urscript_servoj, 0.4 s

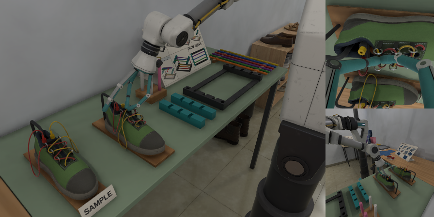R joints 87 44 -115 117 65 -44 -66, 548 -46 933, 20 37 -91, -86 51 2, 65, tips 0 -4 199, 6 2 199, -93 53 196. Torso joints 478. Camera -10 487 1419, 51 -67 -54, -80 -61 1
servoj([1.5130, 0.7597, -2.0096, 2.0368, 1.1289, -0.7608, -1.1585])
rq_move(160)
set_thumb([0.000, -0.004, 0.199])
set_index([0.006, 0.002, 0.199])
set_middle([-0.093, 0.053, 0.196])
set_torso([0.478])

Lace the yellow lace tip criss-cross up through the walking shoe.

servoj([1.5156, 0.7714, -2.0116, 2.0361, 1.1382, -0.7572, -1.1754])
rq_move(162)
set_thumb([0.000, 0.003, 0.197])
set_index([-0.002, -0.007, 0.195])
set_middle([-0.092, 0.053, 0.195])
